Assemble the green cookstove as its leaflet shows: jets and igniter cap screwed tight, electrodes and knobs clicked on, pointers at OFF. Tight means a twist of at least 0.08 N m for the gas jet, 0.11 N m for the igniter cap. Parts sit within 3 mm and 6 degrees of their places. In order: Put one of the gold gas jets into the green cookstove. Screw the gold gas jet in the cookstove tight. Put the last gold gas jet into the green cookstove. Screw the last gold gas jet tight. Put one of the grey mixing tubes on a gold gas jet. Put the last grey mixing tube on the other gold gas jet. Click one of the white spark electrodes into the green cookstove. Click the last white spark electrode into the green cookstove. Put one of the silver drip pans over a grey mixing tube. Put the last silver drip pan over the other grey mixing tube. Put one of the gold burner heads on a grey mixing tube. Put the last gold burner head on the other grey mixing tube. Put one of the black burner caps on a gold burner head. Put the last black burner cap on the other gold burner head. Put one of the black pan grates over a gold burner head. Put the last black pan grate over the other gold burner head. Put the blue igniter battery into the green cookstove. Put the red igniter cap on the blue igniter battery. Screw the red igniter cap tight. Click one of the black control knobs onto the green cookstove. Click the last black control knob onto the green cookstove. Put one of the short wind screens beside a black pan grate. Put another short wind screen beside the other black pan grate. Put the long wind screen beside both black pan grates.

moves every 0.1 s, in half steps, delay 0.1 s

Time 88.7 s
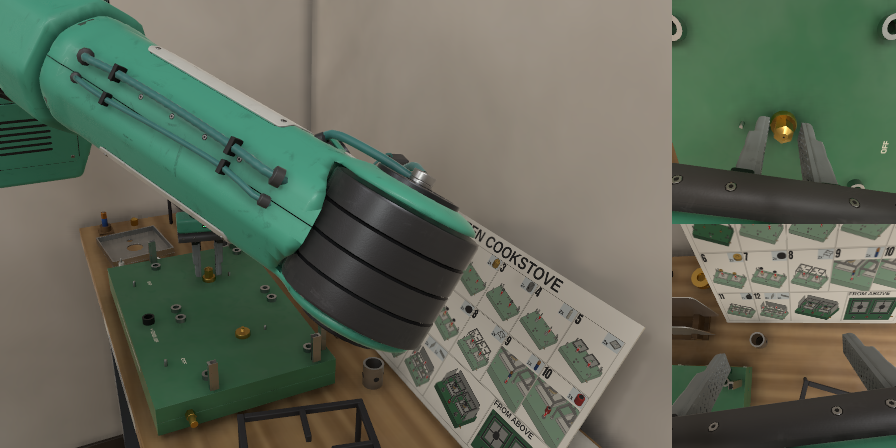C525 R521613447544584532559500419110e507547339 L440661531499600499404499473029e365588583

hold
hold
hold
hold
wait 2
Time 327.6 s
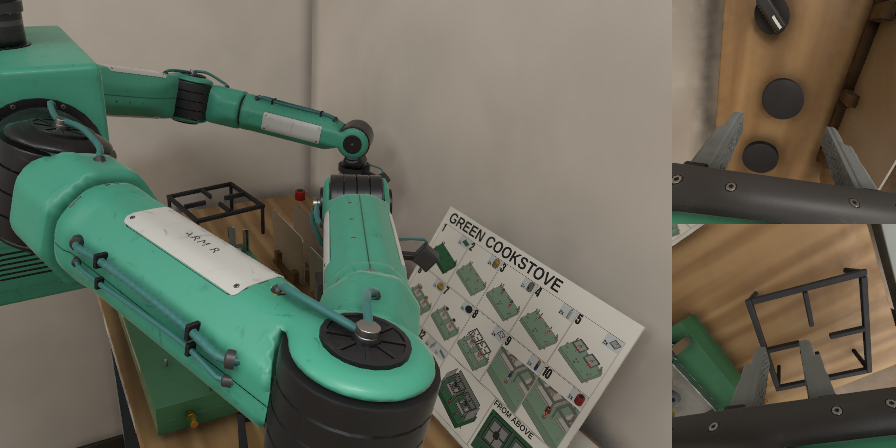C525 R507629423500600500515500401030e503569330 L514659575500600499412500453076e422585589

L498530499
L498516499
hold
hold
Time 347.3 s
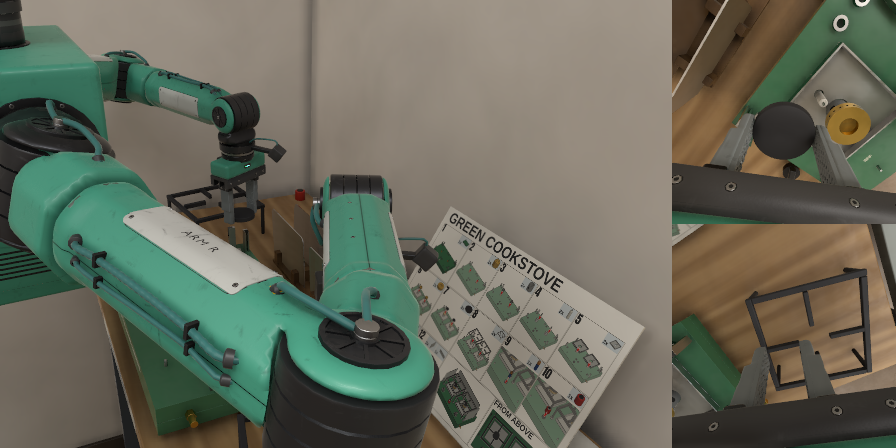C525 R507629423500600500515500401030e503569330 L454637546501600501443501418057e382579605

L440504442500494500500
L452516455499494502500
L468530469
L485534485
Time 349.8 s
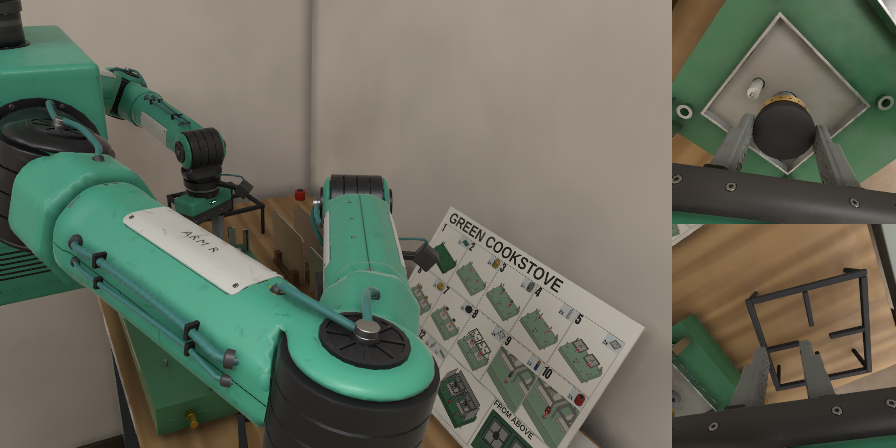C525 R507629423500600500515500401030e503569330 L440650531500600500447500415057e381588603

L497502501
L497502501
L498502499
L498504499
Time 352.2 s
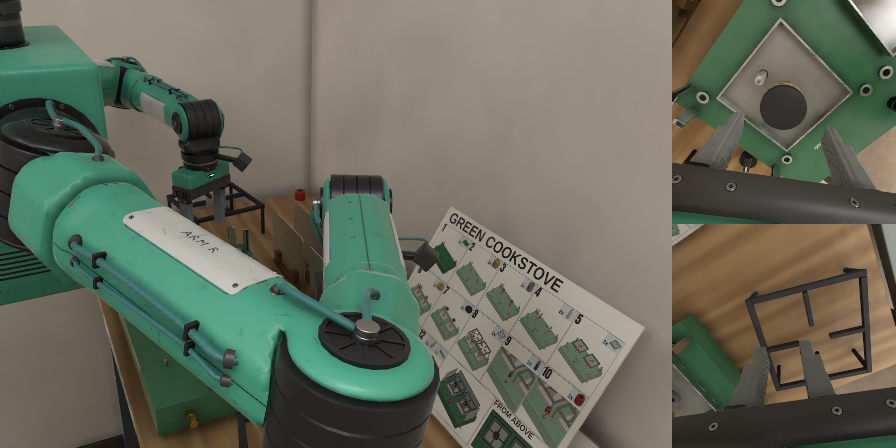C525 R507629423500600500515500401030e503569330 L440635531500600500447500415076e382582604

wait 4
L498500499
hold
hold
hold
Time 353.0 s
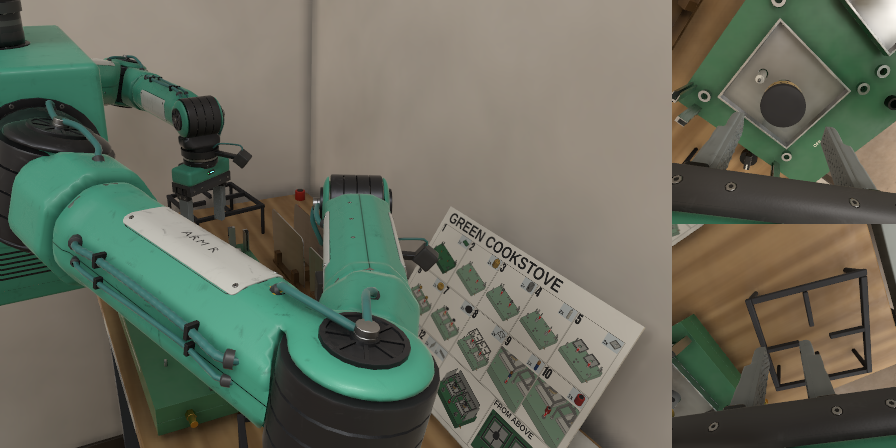C525 R507629423500600500515500401030e503569330 L440635531500600500447500415076e383582604

hold
L498500499
Re501494503 Le500492500
R498500499
Re503488503 Le498490499
Re503484503 Le496488498
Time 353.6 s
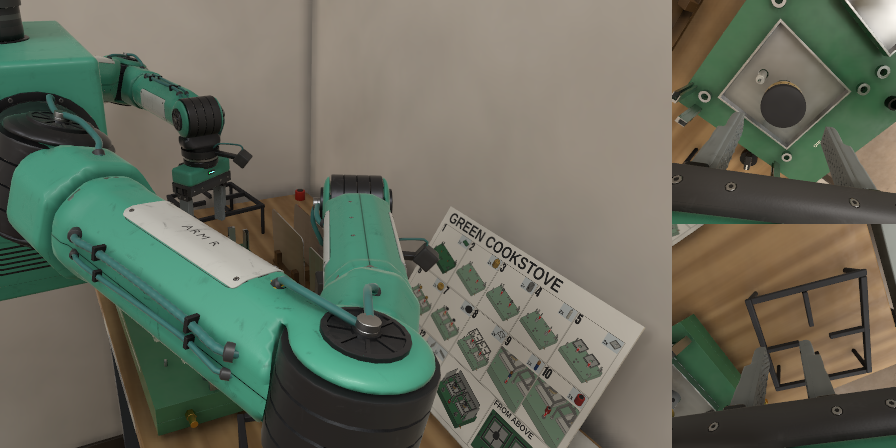C525 R507630422500600499515500401030e503568330 L440635531500600500447500415076e383580604

Re503482503 L497500501e497484497
Re503482503 Le497486497
Re502480505 Le497484497
Re502476505 Le497482497
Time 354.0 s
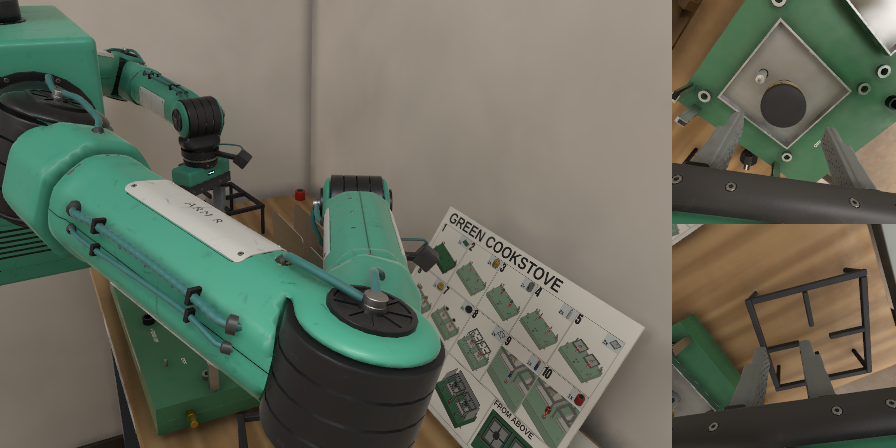C525 R507629423500600500515500401030e503564331 L440635531500600500447500415076e382577604

Re504474506 Le498480495
Re504474506 Le498478495
Re504474506 Le498478495
Re503476508 Le498478495
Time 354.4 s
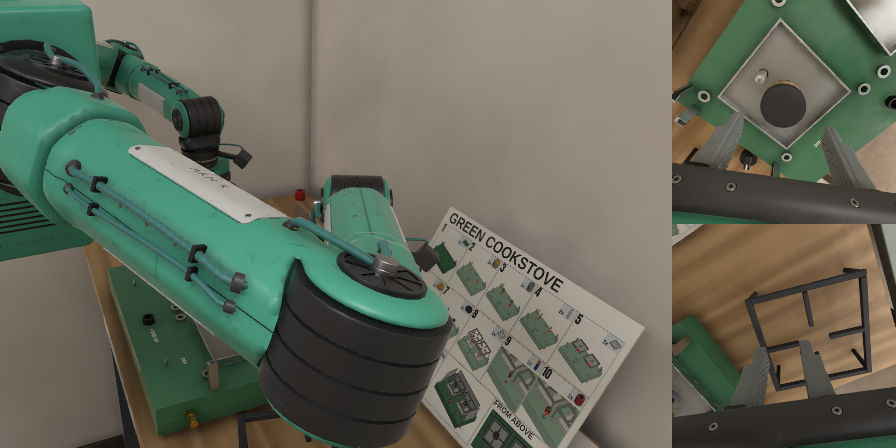C525 R507630423500600499515499401030e503559331 L440635531500600500447500415076e381573603

Re503476508 Le498478495
Re503474508 Le500476496
Re503476508 Le500478496
Re503478508 Le500478496
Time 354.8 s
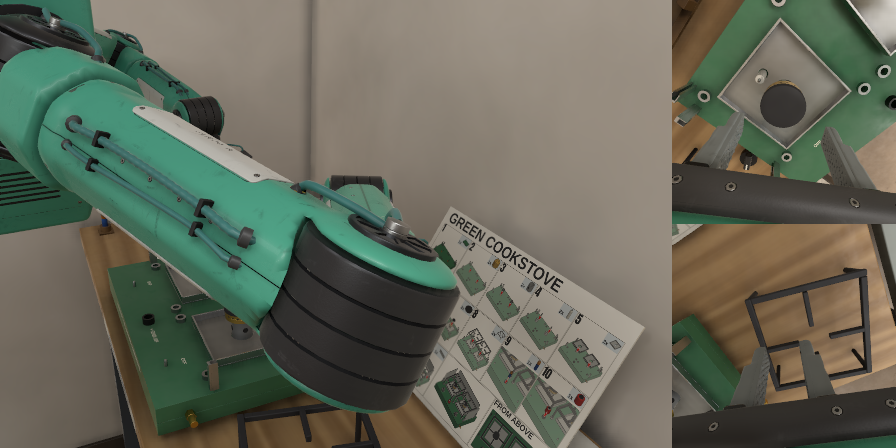C525 R507630423500600499515499401030e504553332 L440635531500600500447500415076e381568602

Re503478508 Le501480494
Re505478509 Le499480493
Re504478510 Le501478494
Re504478510 Le501476494
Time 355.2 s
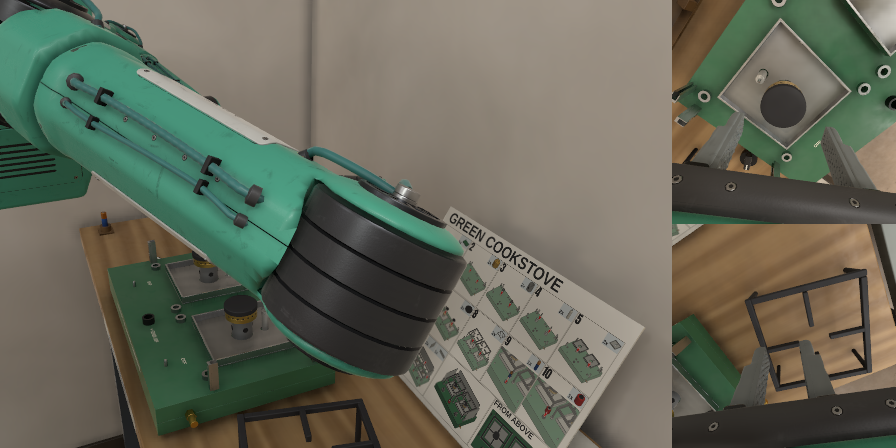C525 R508630423500600499515499401030e504548334 L440635531500600500447500415076e380563601

Re504476510 Le501476494
Re504476510 Le501476492
Re504476510 Le503476493
Re504478510 Le502478494
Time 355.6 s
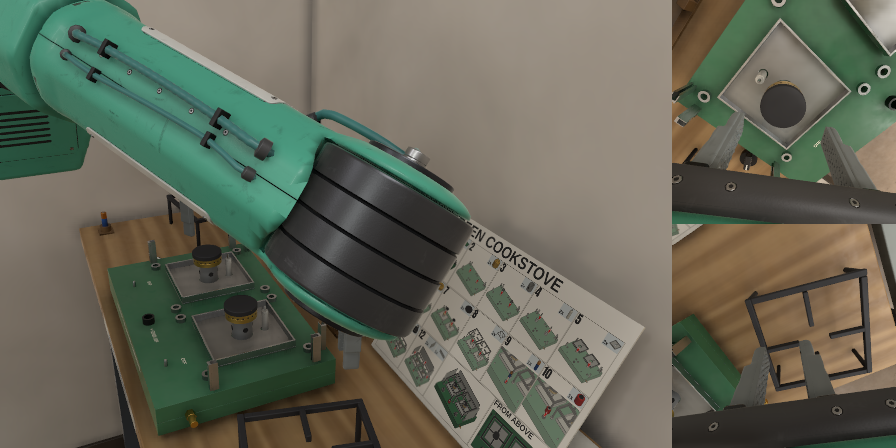C525 R507630423500600499515500401030e505542336 L440635531500600500447500415076e380558599

Re503484508 Le502482494
Re501488507 L498496499e502486496
R497496501e501490507 Le502488496
Re502492505
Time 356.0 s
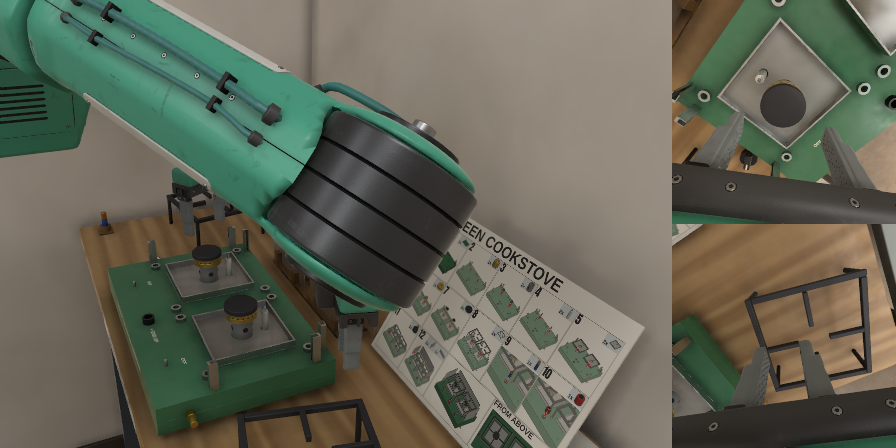C525 R507630423500600499515500401030e505538337 L440635531500600500447500415076e381554598

R498496499
hold
hold
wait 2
L502498501501498498500
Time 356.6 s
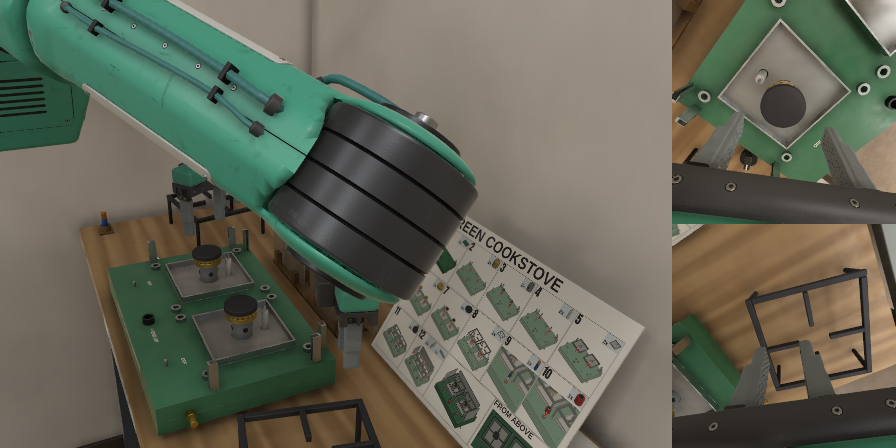C525 R507629423500600500515500401030e505537338 L440635531500600500447500415076e381553598

L509498504
L519496506500496496500e496510494
L528494510501492494500e491518490
L535494515501490494500e491520490
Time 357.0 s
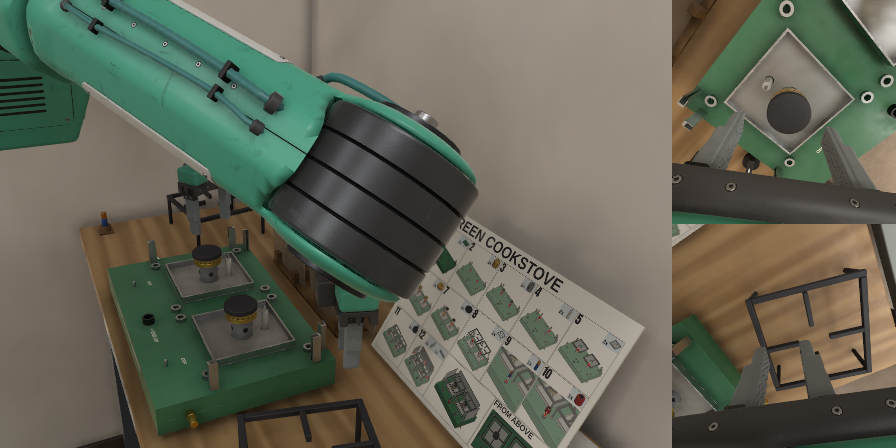C525 R508629423500600500515500401030e505537338 L443634532502600500450501414076e380554597

L543492521499488491500e492524488
L545492528499486491500e488528486
L546492535499484491500e487532486
L549490543499480491500e484534482
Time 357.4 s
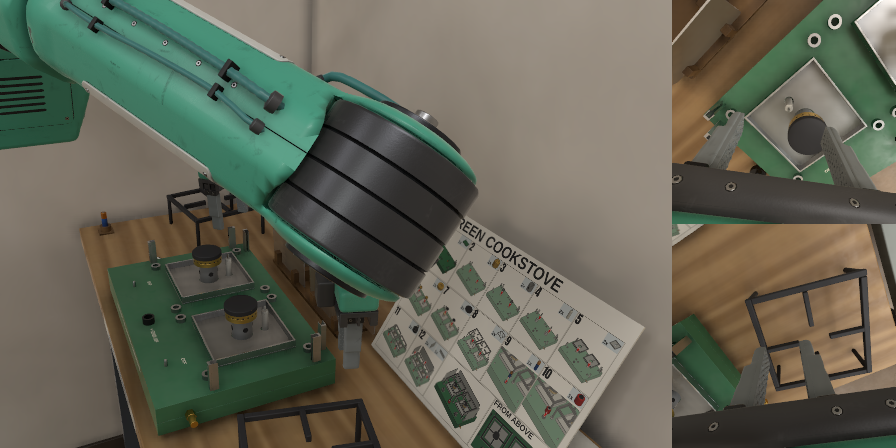C525 R507629423500600500515500401030e505537338 L453633538508600500459504409076e378559595

L545490552501478492500e481536479
L539492562501476494500e475538476
L530494572499472493500e472538475
L519496582498470495500e468538473
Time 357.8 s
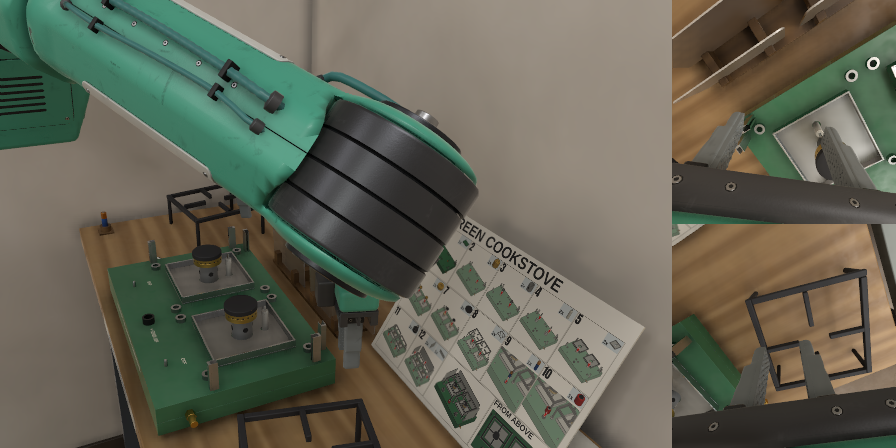C525 R508629423500600500515500401030e505537338 L463631550513599502476505403076e373567590

L507498592499468497500e466538473
L493504597499466497500e465536470
L478508602500466500500e461534468
L462512604499466502500e461530468
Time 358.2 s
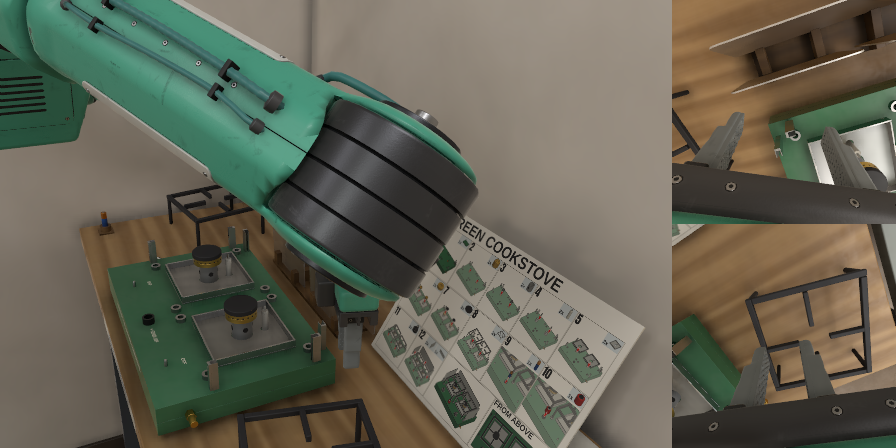C525 R508629423500600500515500401030e505537338 L464632571514599503500503400076e365575584

L449514600497466503500e461528470
L437518597496466505500e461526470
L426520592497466507500e462524471
L420520586499468508500e464518472
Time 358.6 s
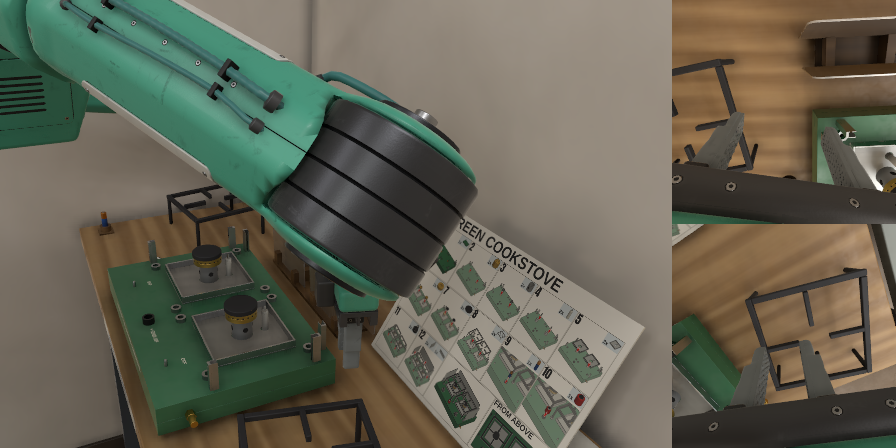C525 R507629423500600500515500401030e505537338 L452636593510599503526500403076e356581578

L418518576498472506500e465516474
L418518565498474506500e467512475
L421516553497476507500e472510479
L427514543497480507500e477508484
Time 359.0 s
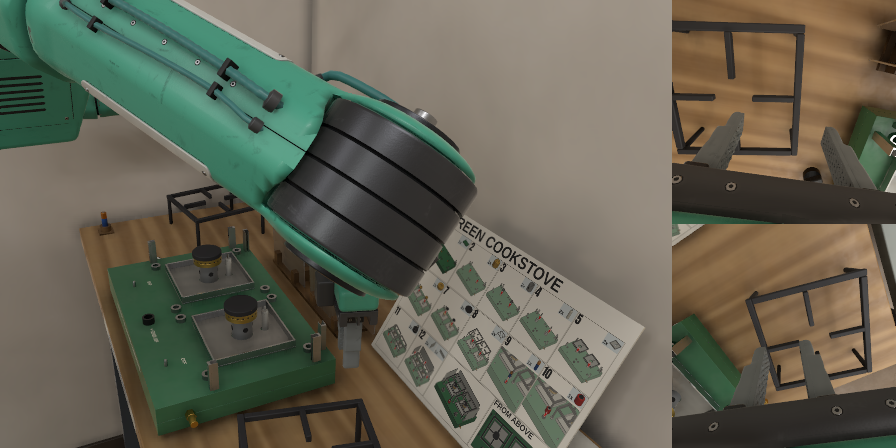C525 R507629423500600500515500401030e505537338 L434640609504600502546499411076e347584572

L437512536498484506500e480506485
L450506526500488504500e486504487
L464504517501490503500e491502492
L480504507499494502500e497502497
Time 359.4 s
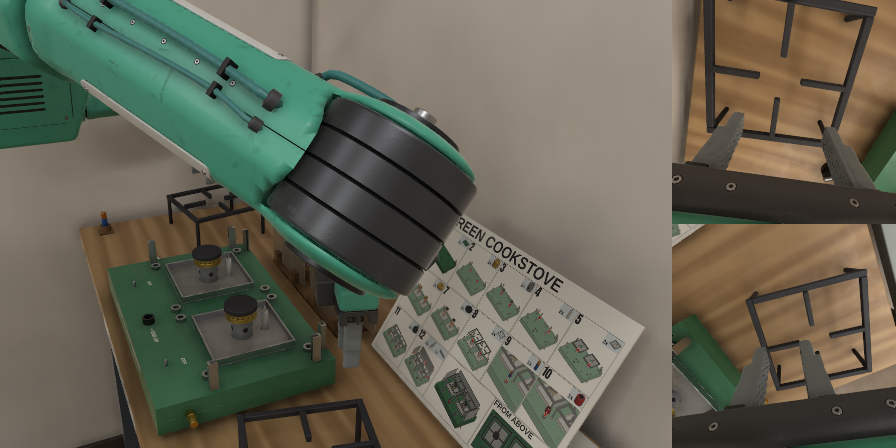C525 R507629423500600500515500401030e505537338 L422642616501600500556500417076e342585568

L493500501
L498498499
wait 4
L499496497
hold
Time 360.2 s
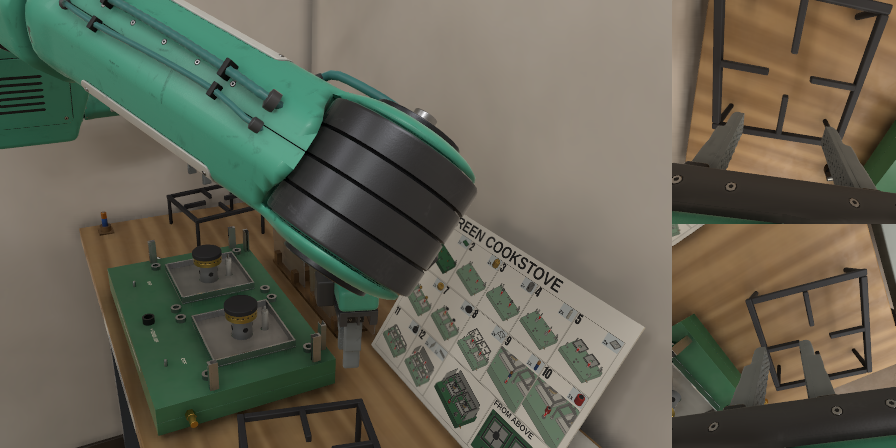C525 R507629423500600500515500401030e505537338 L420643617500600500558500418076e341585568

hold
hold
R487508490
R476520481500498500500
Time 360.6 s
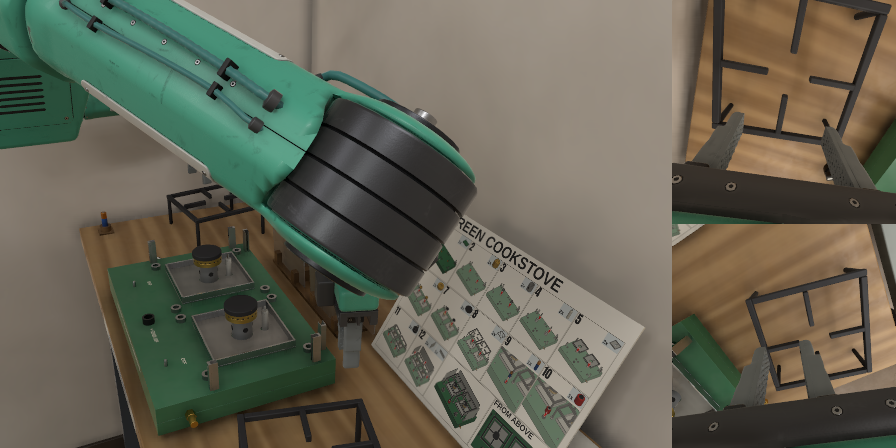C525 R507629423500600500515500401030e505537338 L420643617500600500557500418076e341585568

R467528475500496500500
R460534472500496500500
R453540467501496498500
R450544464503496499500
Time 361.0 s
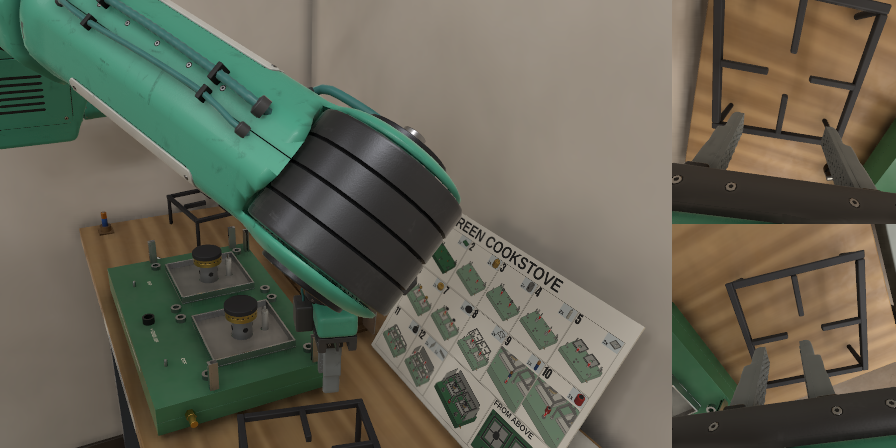C525 R500637417500600499517499402030e503538335 L420643617500600500557500418076e341585568

R449546461502496501500
R454546465500496500500
R463554474500496500500
R475560483
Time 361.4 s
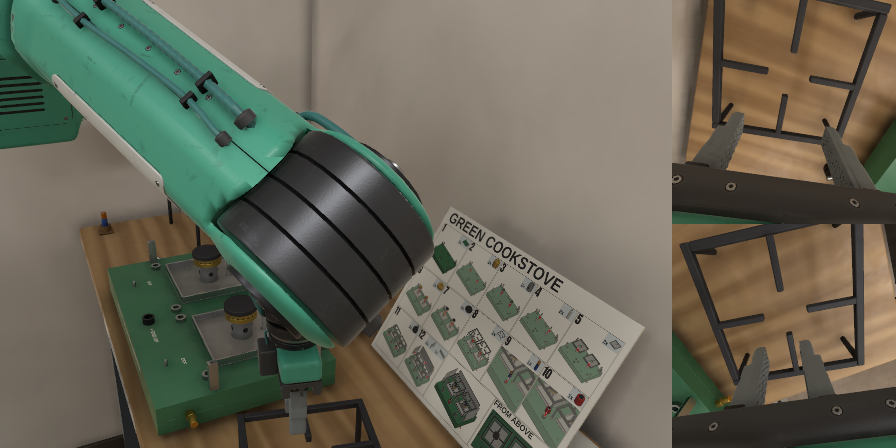C525 R489647409500600500521500402030e499541332 L420643617500600500557500418076e341585568

R487558490
R495554496
R498540499
R498526499
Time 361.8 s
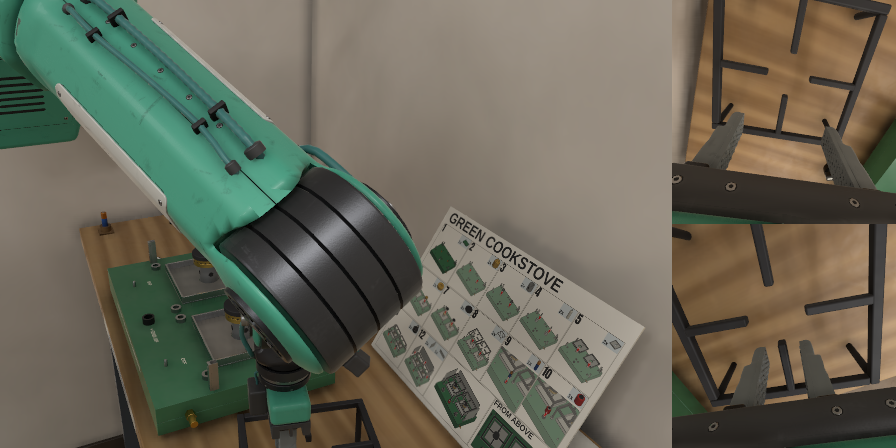C525 R487660408500600500521500402030e498547335 L420643617500600500557500418076e341585568

R496512498
R499502497
hold
hold
hold
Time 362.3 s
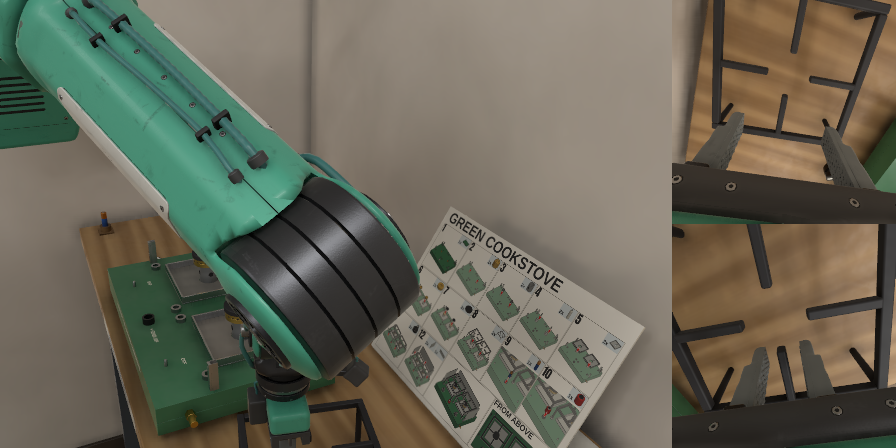C525 R487663408500600500521500402030e498549336 L420643617500600500557500418076e341585568

hold
R498498499500500500470
hold
hold
hold
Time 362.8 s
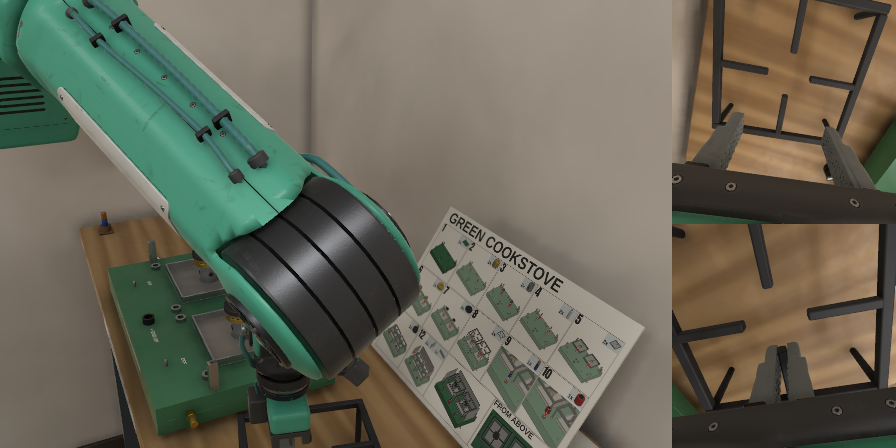C525 R487662408500600500521500402008e498549336 L420643617500600500557500418076e341585568

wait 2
R498496499
R498490499
R498484499
R498478499
R497478501
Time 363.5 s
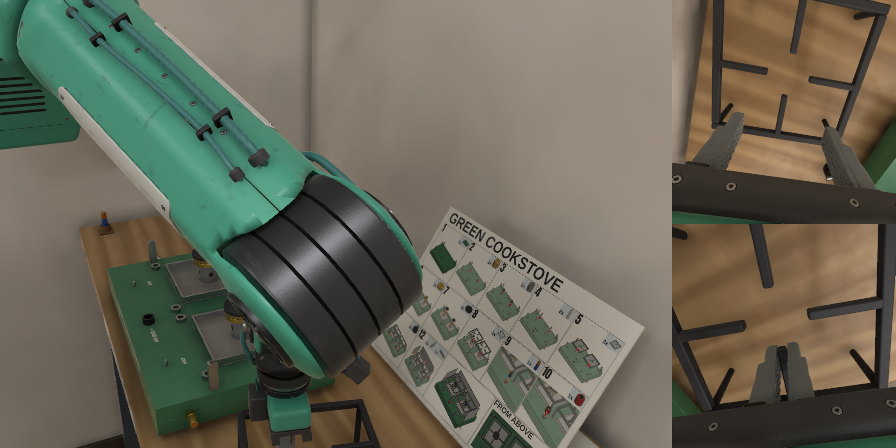C525 R487661407499600500521500402007e498549335 L420643617500600500557500418076e341585568

R497480501
R498484499
R498484499
hold
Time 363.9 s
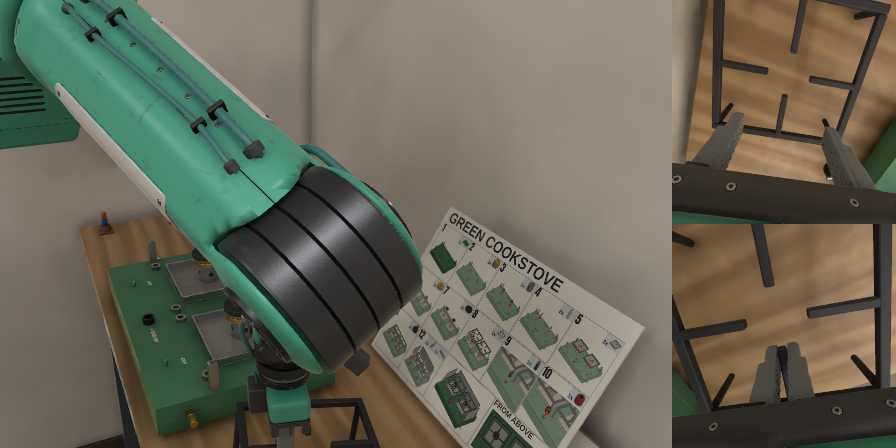C525 R487658408499600500521500402008e498547334 L420643617500600500557500418076e341585568

R500492500500500496500
hold
hold
hold
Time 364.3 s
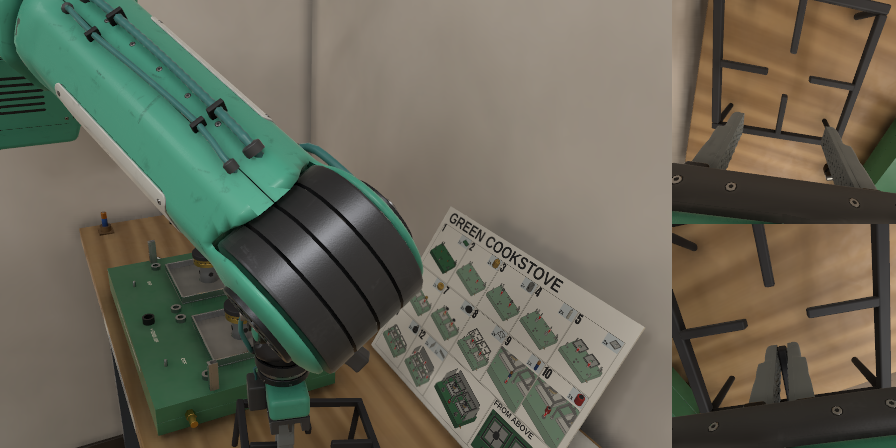C525 R487657408500600500521500402008e498547334 L420643617500600500557500418076e341585568

hold
hold
hold
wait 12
R496498498
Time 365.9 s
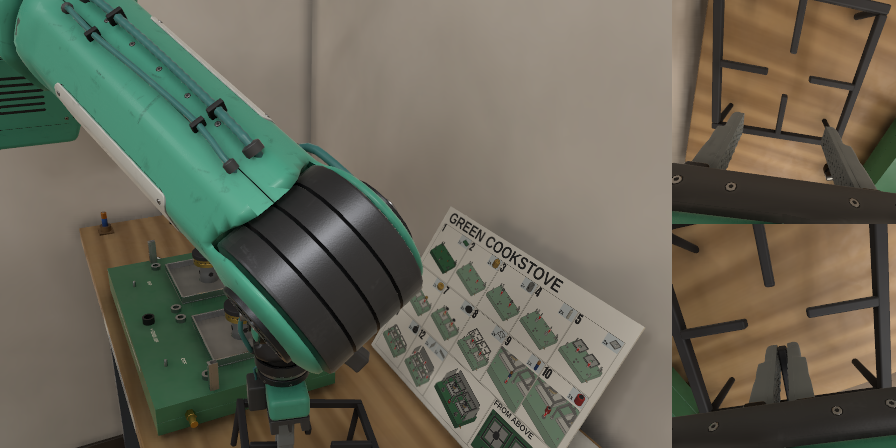C525 R487657408500600500521500402008e498547334 L420643617500600500557500418076e341585568

R492502499e506500507
R490504498
R487506499
R488508497
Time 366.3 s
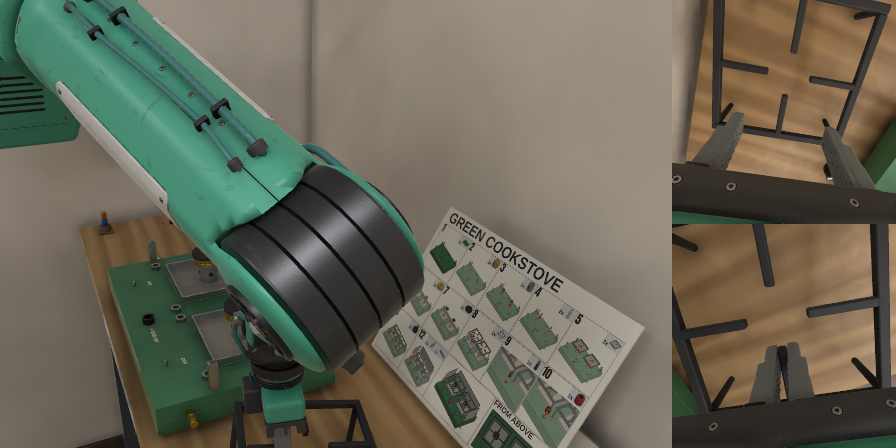C525 R486658408502600500521500402008e498547335 L420643617500600500557500418076e341585568

R488510497
R489508495
R491506496
R493504497
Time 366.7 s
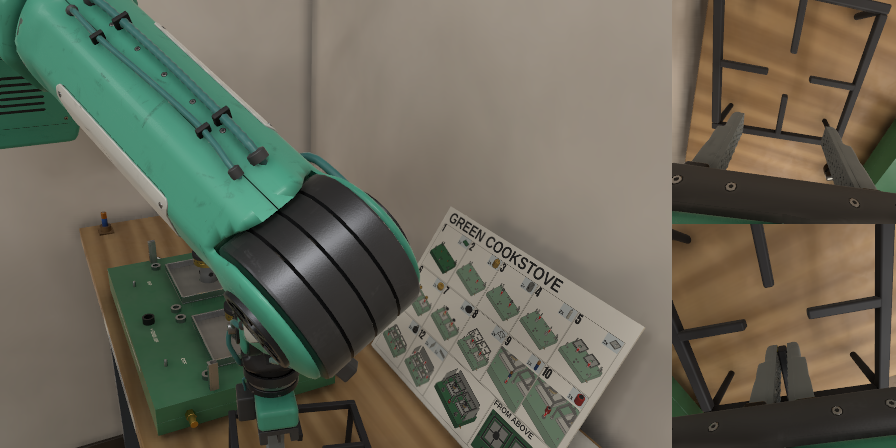C525 R484661407502600500521500402008e498549335 L420643617500600500557500418076e341585568

R494502498
R496500498
hold
hold
R498494499501500498500
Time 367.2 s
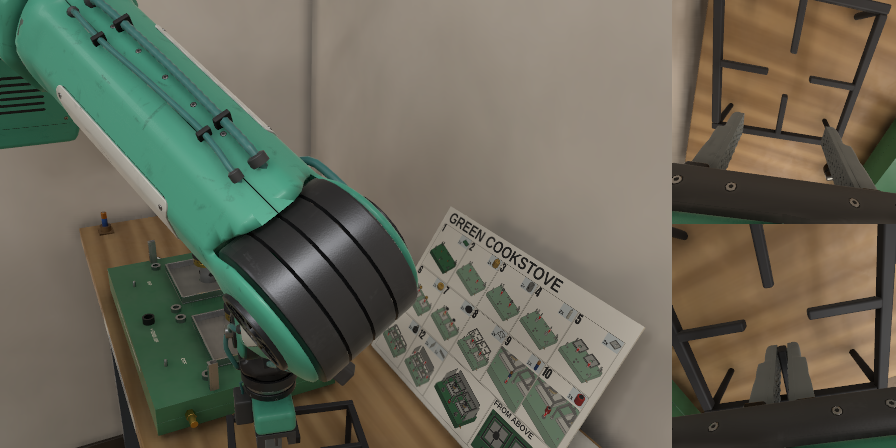C525 R483662407501600500521500402008e497550335 L420643617500600500557500418076e341585568

hold
hold
hold
R500500500500500500517
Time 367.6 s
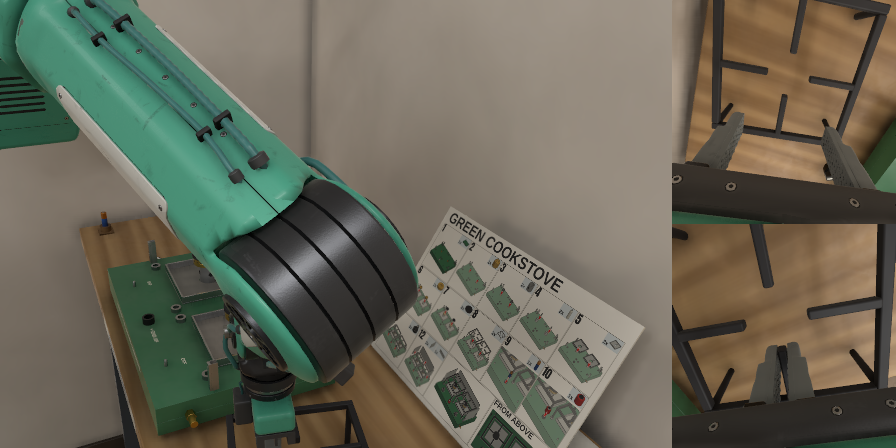C525 R483662407502600500521500402008e497549335 L420643617500600500557500418076e341585568

hold
hold
hold
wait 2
R496488498499500502500
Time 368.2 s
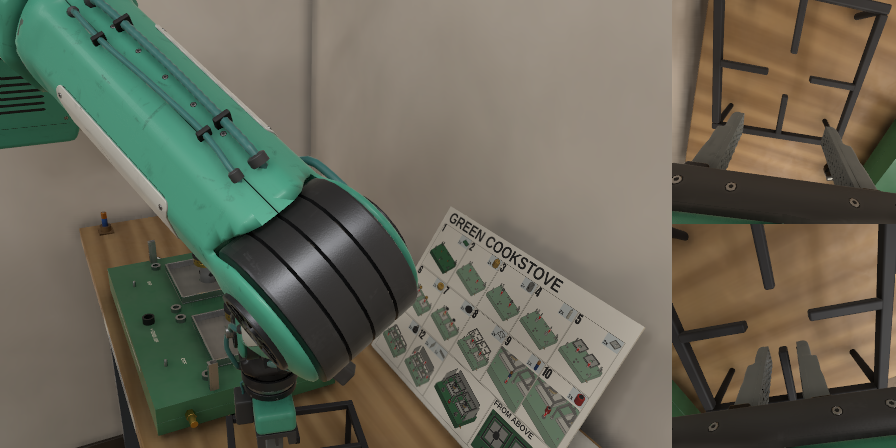C525 R484662407501600500521500402025e497550336 L420643617500600500557500418076e341585568

R496476498
R502466501
R504462506500498500540
R506470522501500503540
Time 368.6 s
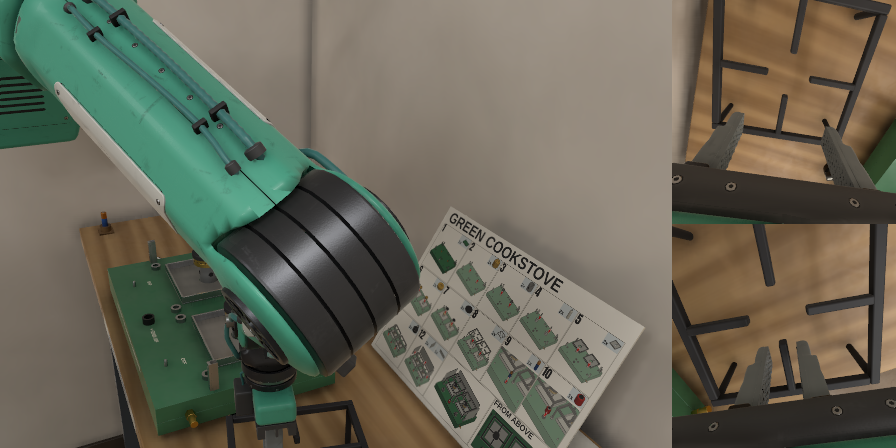C525 R484658407501600500521500402025e497547334 L420643617500600500557500418076e341585568

R510482537501500503540
R515490548499500502540
R516496548500500500540
R515496541500500500540
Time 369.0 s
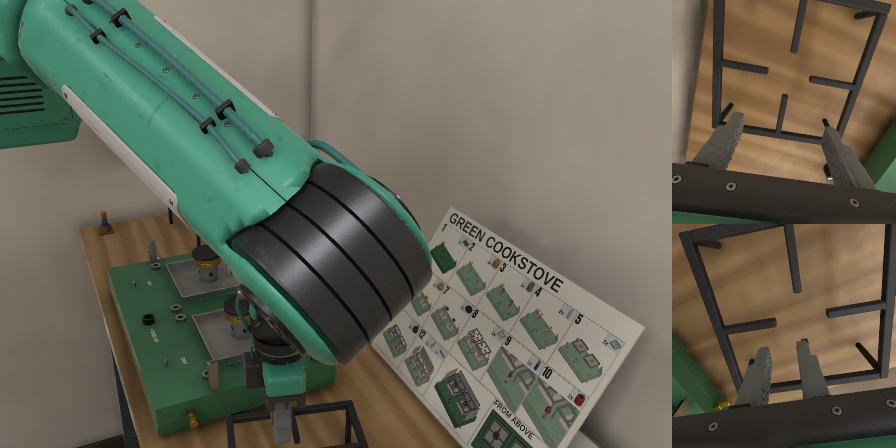C525 R486653415499600500521500402032e500548338 L420643617500600500557500418076e341585568

R510498533499500502534
R506502522
R503508512
hold
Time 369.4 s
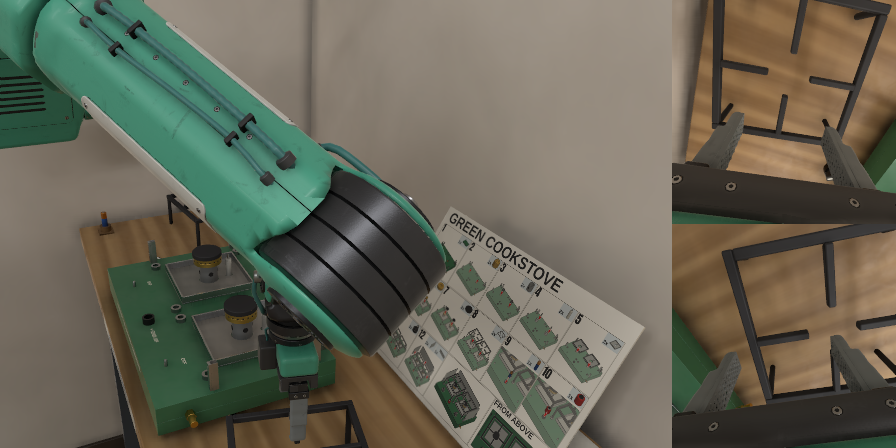C525 R489653422498600500521500402088e503551343 L420643617500600500557500418076e341585568

hold
hold
R498504499
R498512499
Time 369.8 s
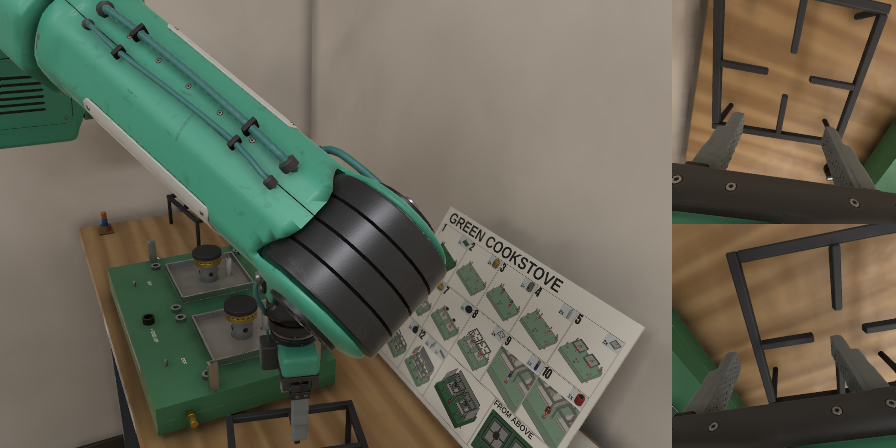C525 R489654423498600500521500402088e503552344 L420643617500600500557500418076e341585568

R498518499
R499524497
R498526499
R498526499
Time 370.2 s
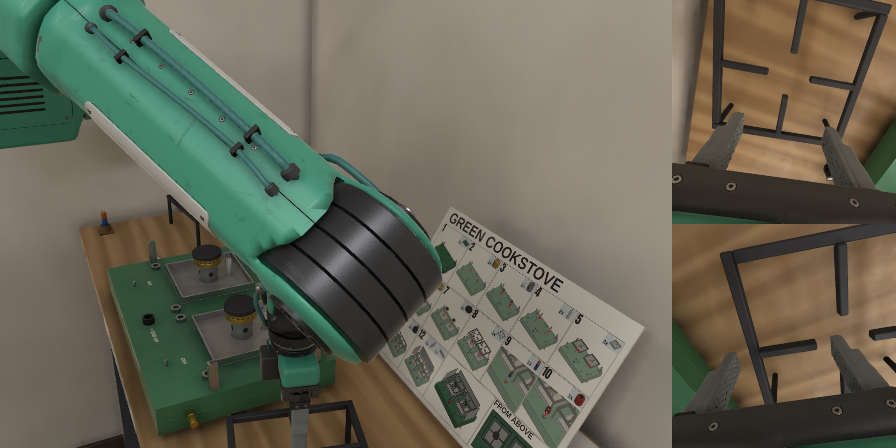C525 R489659423498600500521500402088e503554345 L420643617500600500557500418076e341585568

R498518499
R500510500
hold
R498500499
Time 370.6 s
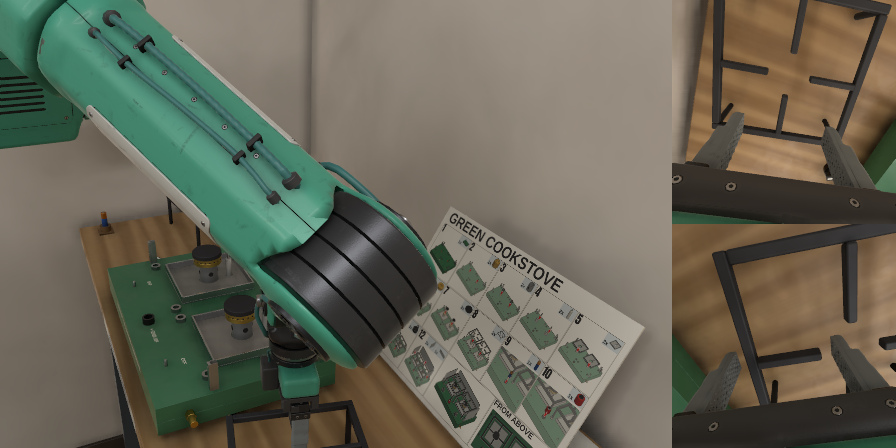C525 R489663423498600500521500402088e503556347 L420643617500600500557500418076e341585568

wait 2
R499498497501500498460
R499498497500500500460
R498498499500500500460
R498500499500500500460
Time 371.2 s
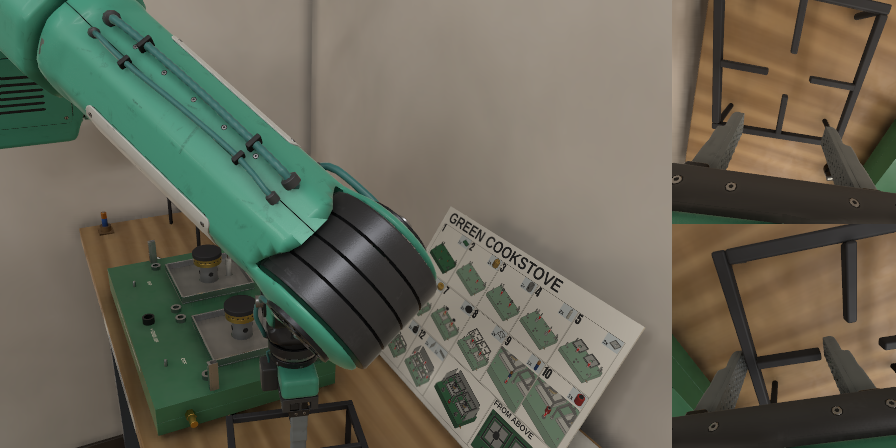C525 R489663423498600500521500402067e503556347 L420643617500600500557500418076e341585568

R498500499500500500490
R498500499500500500490
R498500499500500500490
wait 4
R498496499
R500490500
R498484499
R496480498
R497478497
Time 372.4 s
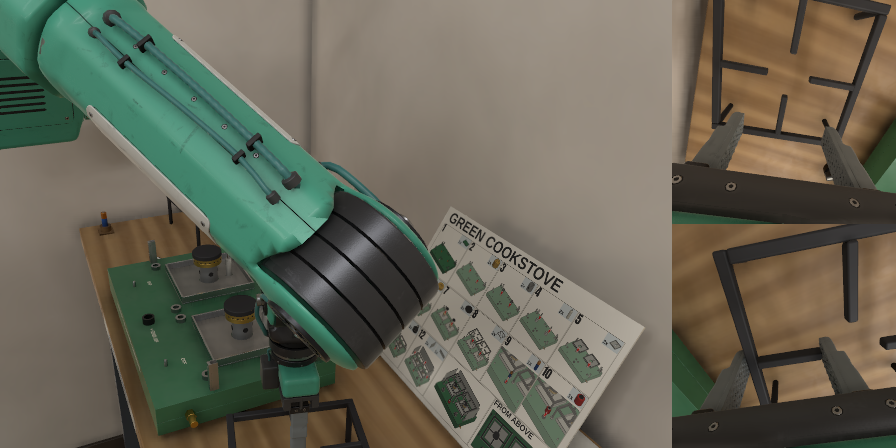C525 R489662423498600501521501402067e503556346 L420643617500600500557500418076e341585568

R501476498
R500480500496500498500
R500488500
hold
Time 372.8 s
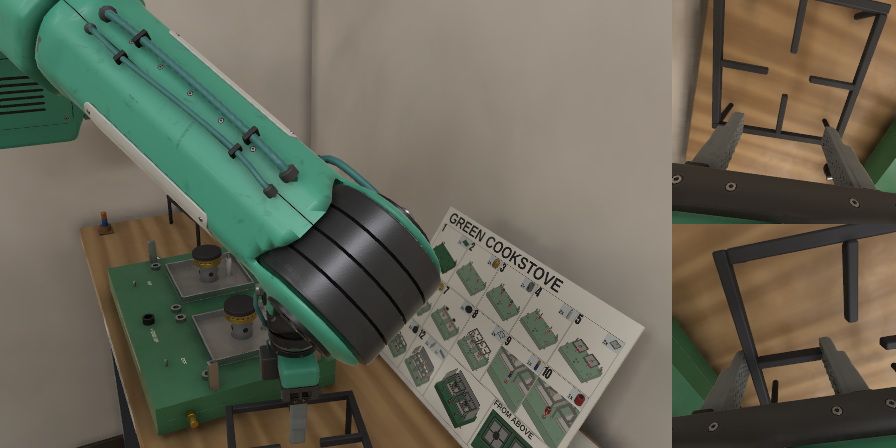C525 R489658423498600501521501402067e503554345 L420643617500600500557500418076e341585568

hold
hold
R496494498496500498500
hold
R498494499
